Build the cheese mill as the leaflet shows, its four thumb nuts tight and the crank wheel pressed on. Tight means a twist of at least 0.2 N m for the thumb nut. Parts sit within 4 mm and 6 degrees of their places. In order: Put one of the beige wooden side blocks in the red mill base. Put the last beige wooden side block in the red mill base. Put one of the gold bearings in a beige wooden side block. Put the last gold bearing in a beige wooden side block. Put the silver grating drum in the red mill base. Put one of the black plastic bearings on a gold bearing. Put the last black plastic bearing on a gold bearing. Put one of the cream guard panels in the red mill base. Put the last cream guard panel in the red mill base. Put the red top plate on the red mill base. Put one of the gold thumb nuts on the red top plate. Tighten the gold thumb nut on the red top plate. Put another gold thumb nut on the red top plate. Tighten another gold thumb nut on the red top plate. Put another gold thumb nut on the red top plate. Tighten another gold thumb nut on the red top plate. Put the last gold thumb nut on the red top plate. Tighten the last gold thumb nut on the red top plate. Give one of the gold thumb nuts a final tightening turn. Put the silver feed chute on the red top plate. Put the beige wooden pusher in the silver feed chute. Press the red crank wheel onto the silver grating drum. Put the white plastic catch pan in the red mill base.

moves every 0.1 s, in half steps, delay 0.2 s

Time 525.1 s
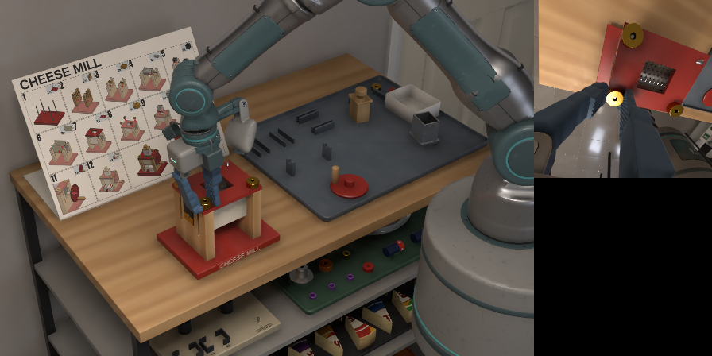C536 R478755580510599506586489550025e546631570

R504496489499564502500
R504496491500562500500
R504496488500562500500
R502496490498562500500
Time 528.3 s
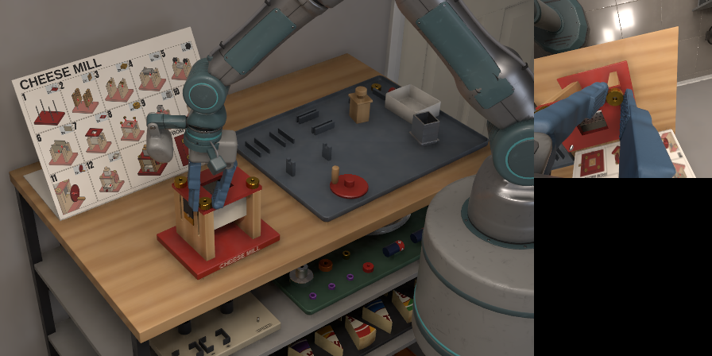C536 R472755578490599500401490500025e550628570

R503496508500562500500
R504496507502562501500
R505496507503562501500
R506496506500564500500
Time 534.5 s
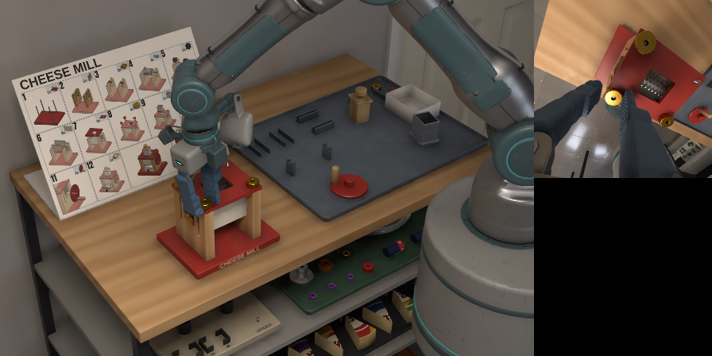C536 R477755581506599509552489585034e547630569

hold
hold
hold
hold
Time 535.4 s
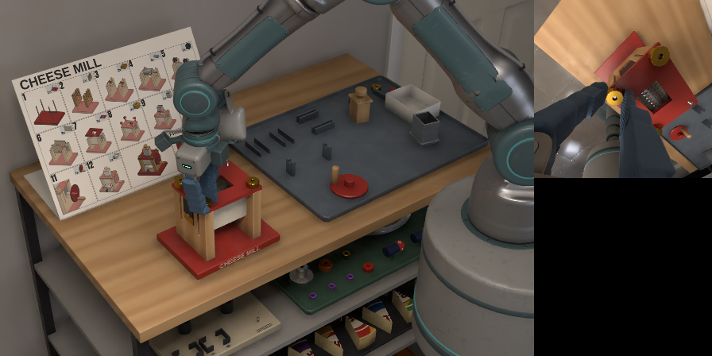C536 R477755581505599510539489591026e547630569

hold
hold
hold
hold
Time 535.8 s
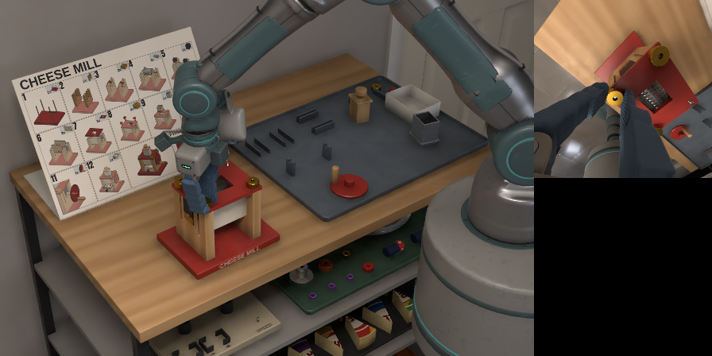C536 R477755581505599510540489591024e547630569

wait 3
R505496497500524500500
R509496496500550500500
R509496495498562501500
R510496493498564501500
R509496492500564500500
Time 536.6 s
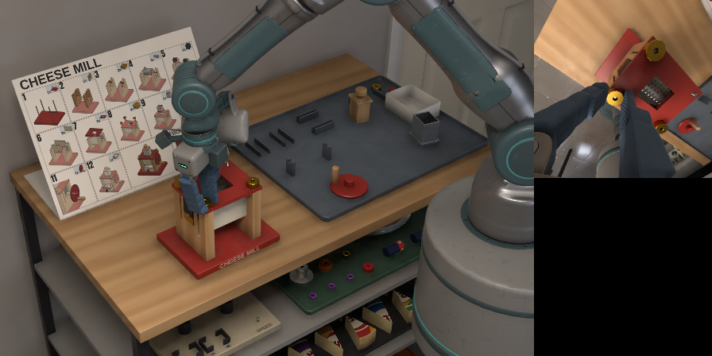C536 R477755581507599509559489580024e547630569

R507496492500562500500
R507496493500562500500
R506496492500564500500
R506496491500564500500
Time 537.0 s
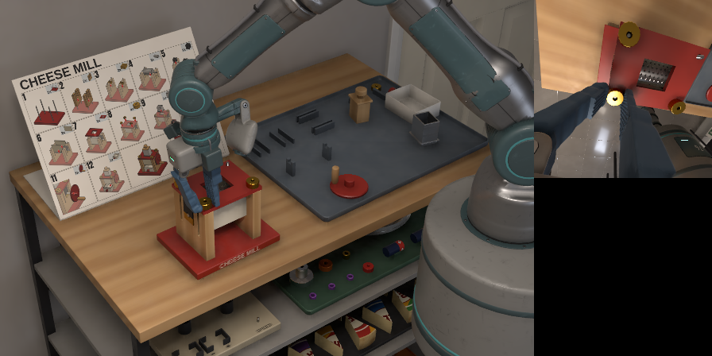C536 R478755579510599505589489545024e546631570

R504496491500562500500
R503496490500562500500
R502496490500562500500
R501496490500562500500
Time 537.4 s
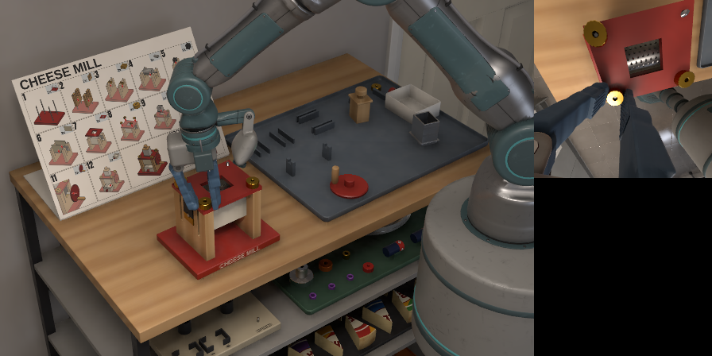C536 R479755578511599500599489501024e546631571

R500496490500562500500
R499498490500562500500
R498498490498564501500
R497498490498564501500
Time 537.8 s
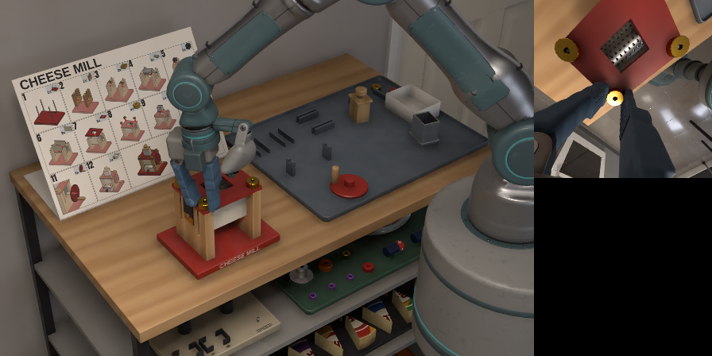C536 R478755576510599496590489457024e546631571

R495498491498562501500
R494498491500562500500
R493498492500562500500
R494498494499562502500
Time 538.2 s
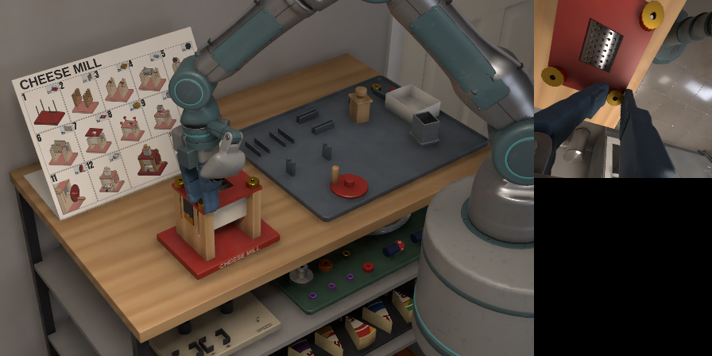C536 R477755575507599491561489422024e547631572

R494496495499562502500
R492496497499562502500
R492496498500562502500
R492496499500562502500
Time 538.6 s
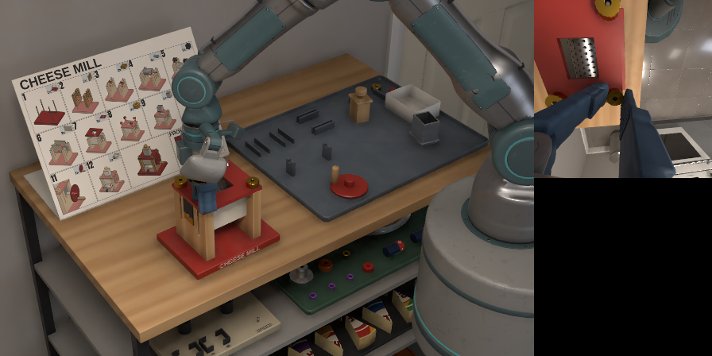C536 R476755575503599489520489403024e548630572

R492496500500564502500
R492496501500564502500
R492496502500562502500
R492496503500562500500
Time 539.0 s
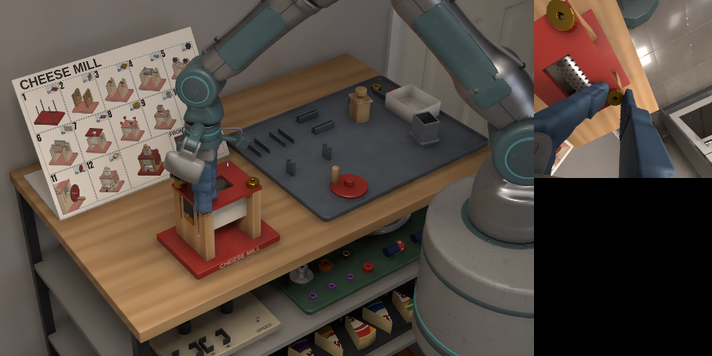C536 R474755575497599489475489404024e549629572

R493496504500562500500
R493496504501562502500
R494496505501562502500
R494496506501564501500
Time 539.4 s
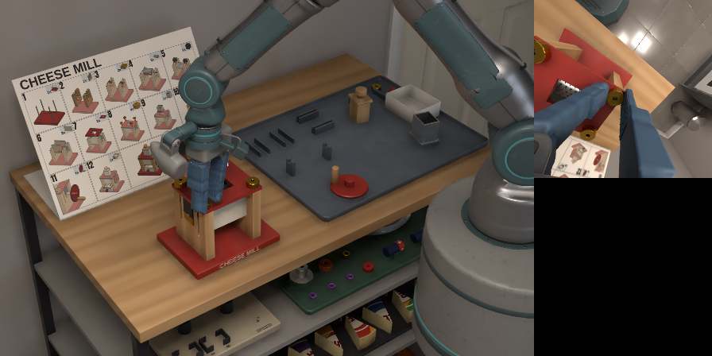C536 R473755575494599491435489425024e549628572

R495496506502560501500
R497496505502546501500
R498496504501532503500
R503498499500498500500
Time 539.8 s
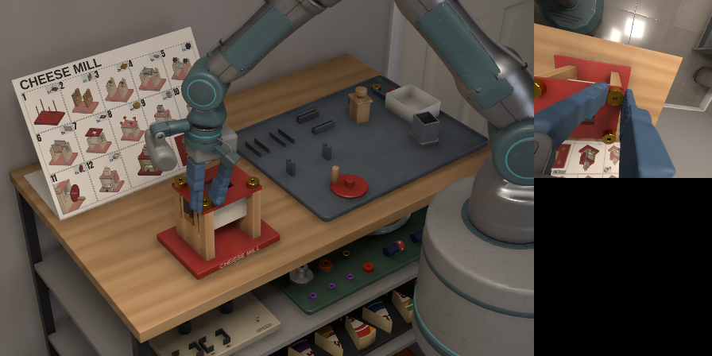C536 R472755577491599496409490459024e550628571

hold
hold
hold
hold
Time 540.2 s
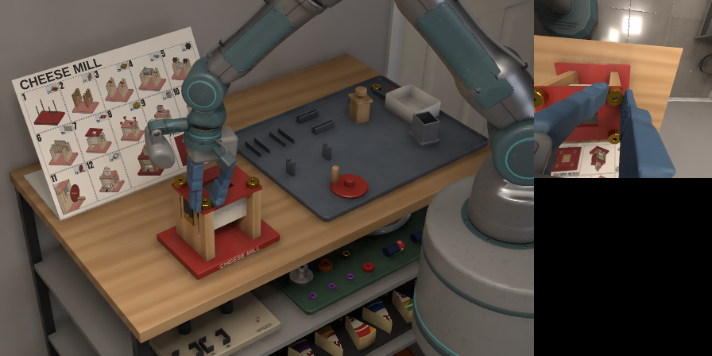C536 R472755577491600496408490461024e550628571

R502496501499498502514
R502496501499498502507
hold
hold
hold
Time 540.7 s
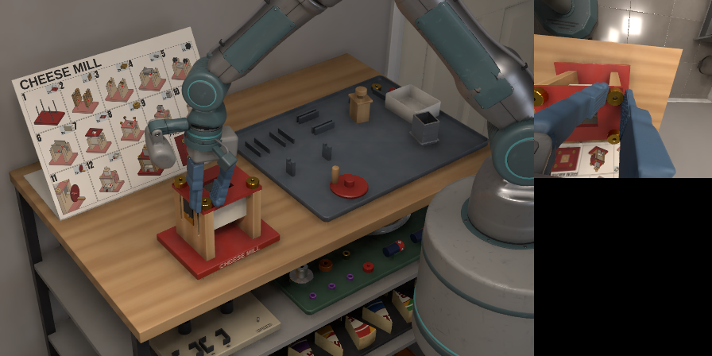C536 R472755577491599495409490461031e550628571

R503496499
R501494498
R501494496499488502500
R502494494499472504500
R504496495498464504500
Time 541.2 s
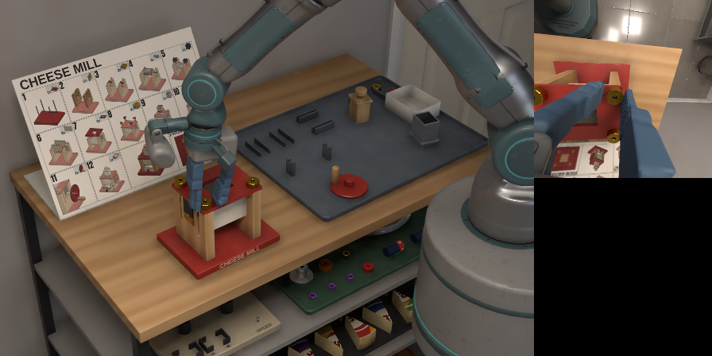C536 R472754577490599495409489460031e550628571

R504496496498462504500
R506496494497462505500
R506494494497462505500
R506494495496462505500
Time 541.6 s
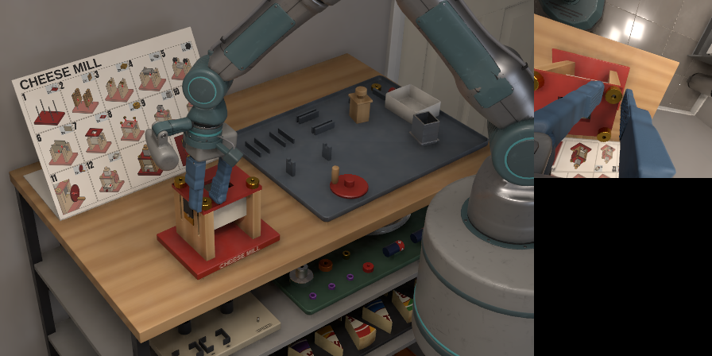C536 R472754576490599491423486438031e551627572

R505496497495462503500
R506496497494462503500
R507496496495462504500
R509496496495462504500
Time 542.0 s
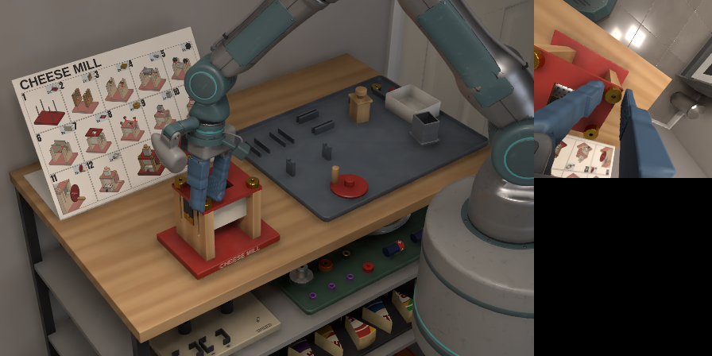C536 R473754575490598485443482420031e551628574

R509496496497464502500
R509496500496464500500
R508496498494462501500
R508496499494462500500
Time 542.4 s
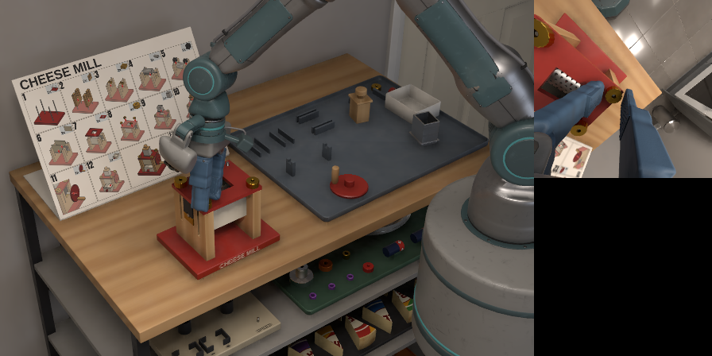C536 R474753574493598480467479408031e550628575

R508496499494462502500
R508496500494462502500
R508496498494462501500
R508496499496462499500
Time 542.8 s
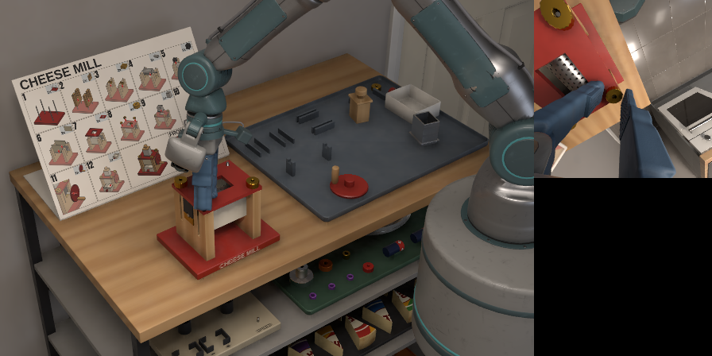C536 R475753574498597475493475403031e548630577

R508496500496462498500
R508496500494464498500
R508496501494464500500
R508496501494462499500
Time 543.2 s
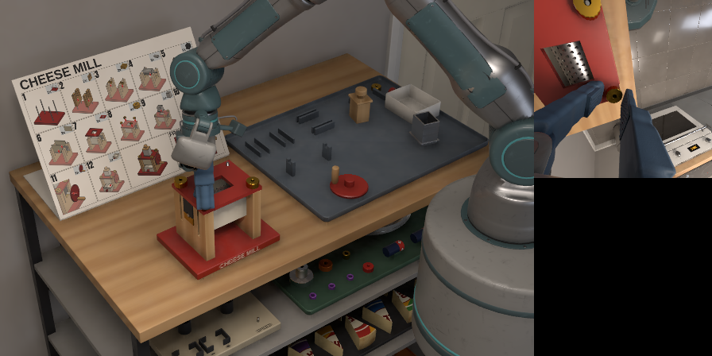C536 R476753574506596472520471406031e546633578

R508496502496462499496
R508498502497462497500
R506496502497464497500
R506498500497474497500
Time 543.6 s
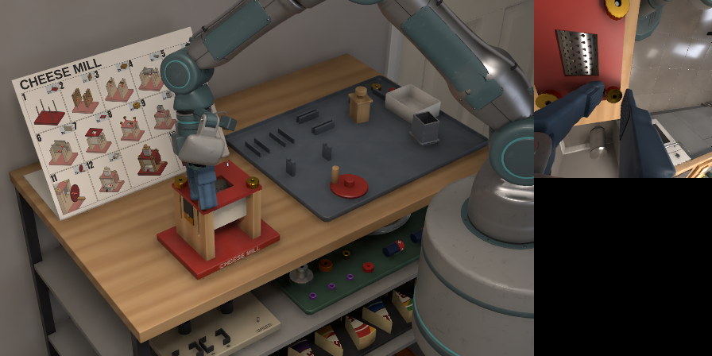C536 R477753575515595471544468416031e543635578

R504500500
R504502500
R502500501
hold
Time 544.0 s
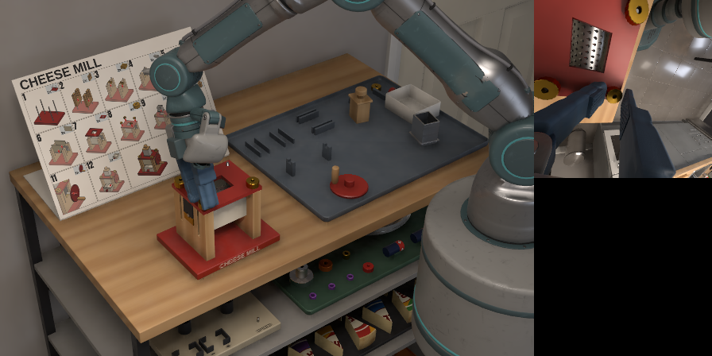C536 R477753575521594472555465424027e541637578

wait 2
R503502499
R501504498499500502473
hold
R501504498500500500500
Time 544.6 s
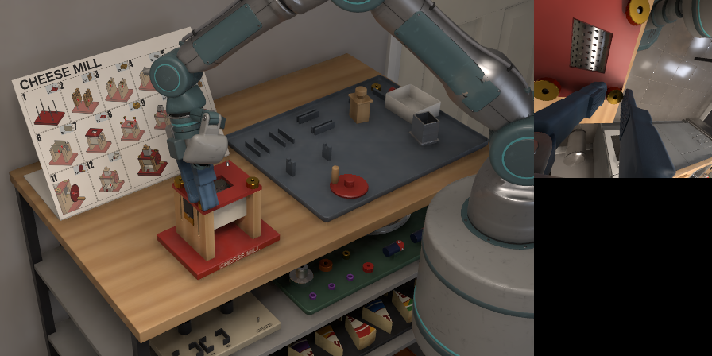C536 R477753575520594472555466424027e541638578

R503502499
hold
hold
hold
hold
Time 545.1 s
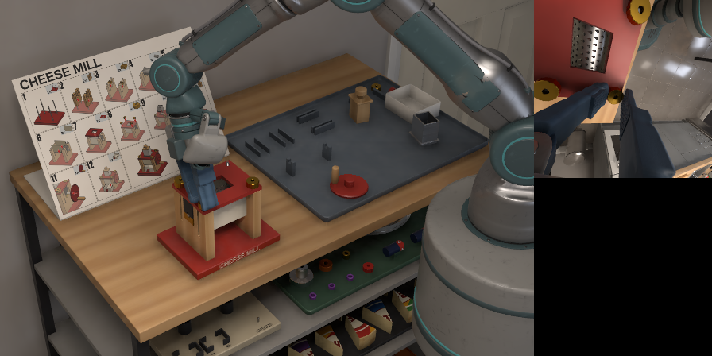C536 R477753575520594472555465424024e540638578

R504506497
R504510497
R504514497
R504518497
hold
R504520497
R504520497500504500500
R502520496500512500500
R502520496498518499500
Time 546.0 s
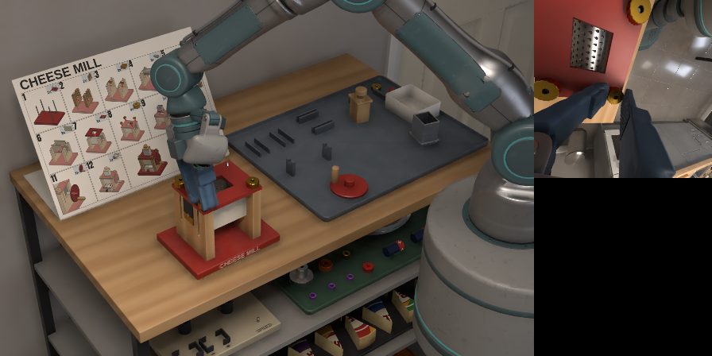C536 R477753575520594472555466424024e540638578

R501520498498520499500
R501520498498520499500
R501518498499520497500
R503520499499520497500
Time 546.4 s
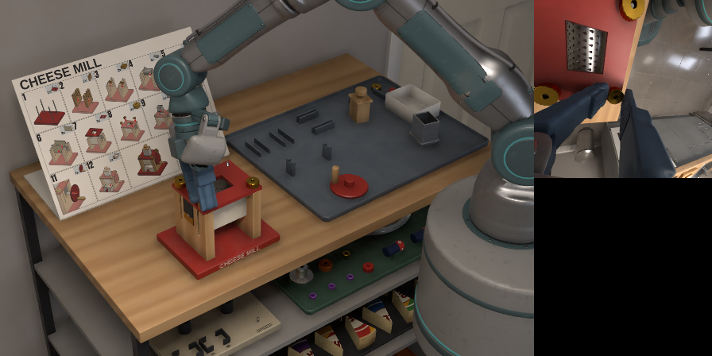C536 R477754575516594470546466418024e541637579

R503520499498522499500
R504518499498520499500
R504520499499514498500
R504520499499510498500
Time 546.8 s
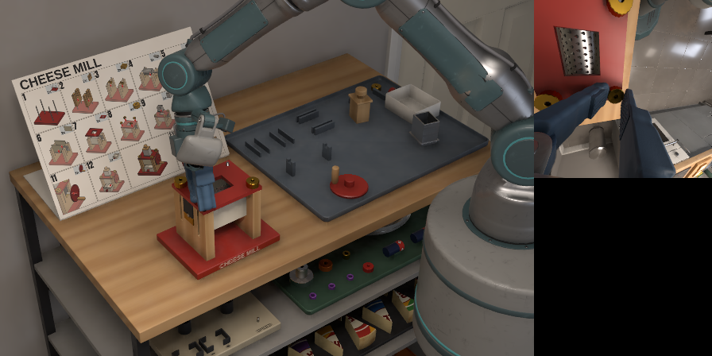C536 R476754574512594468535466413023e543636579

R504520499498508498500
R506520499498508500500
R506520499498508500500
R506520499498508498500
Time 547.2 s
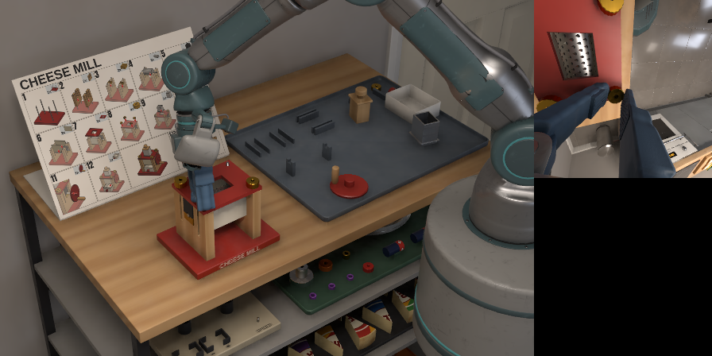C536 R476754574510594468530466411023e543635579

R506520499498508498500
R506520499498508498500
R506520499498508498500
R506520499498510498500
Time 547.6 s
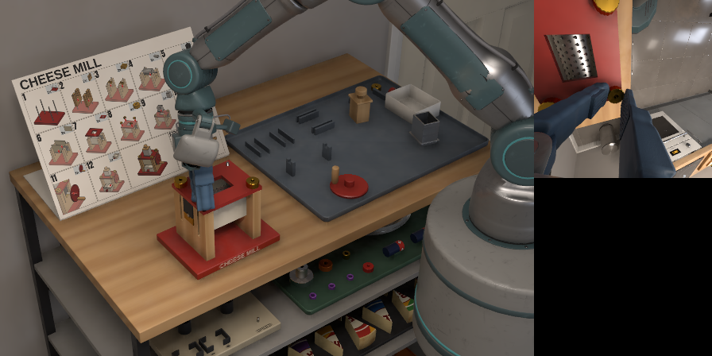C536 R476754574508594468526466409023e543635579

R506520499498510498500
R506520499498508498500
R506520499498508498500
R506520499498508498500
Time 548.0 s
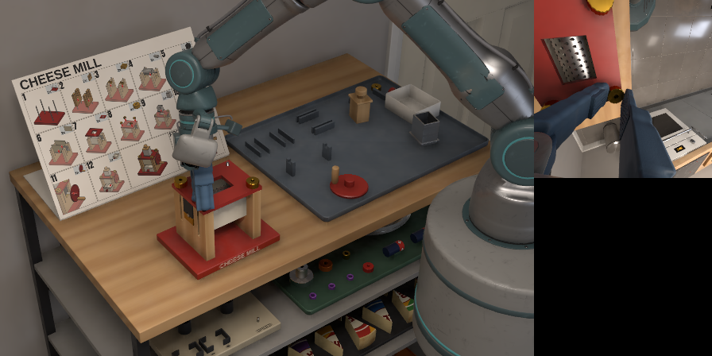C536 R475754574507594467521467408023e544634579

R506520499498508498500
R506520498498510498500
R506520498498510498500
R506520498498512498500
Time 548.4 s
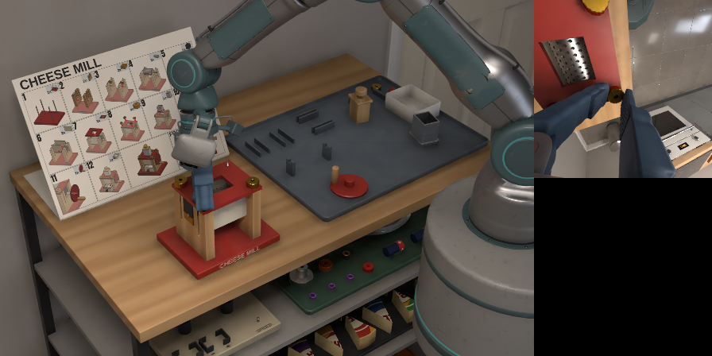C536 R475754574505594467517467407023e544634580

R504520498498516498500
R504520498498520498500
R504520500496522498500
R504520500496522498500
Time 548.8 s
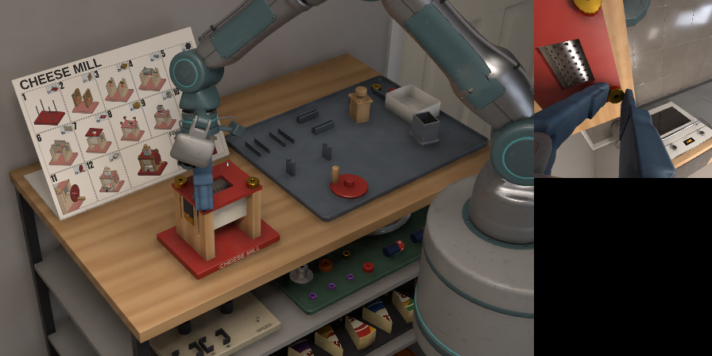C536 R475754574503594467509467406023e545633580

R504520500498522498500
R506520497498518498500
R506520499498514498500
R506522499498510498500
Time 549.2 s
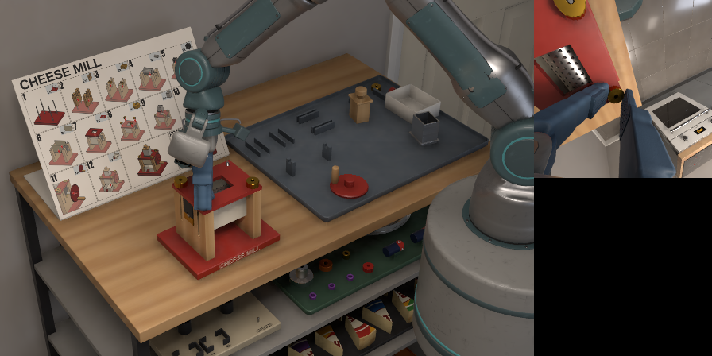C536 R474754574498594467496466406023e547632580

R506520499498510498500
R506520499498508498500
R506520499498508498500
R506520499498512499500
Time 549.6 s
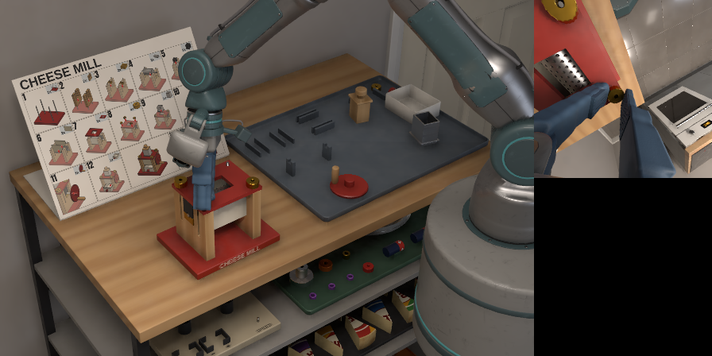C536 R474754574496594467491466406023e547631580

R506522499498518499500
R506522498498520499500
R506520498498520499500
R504520499497522499500
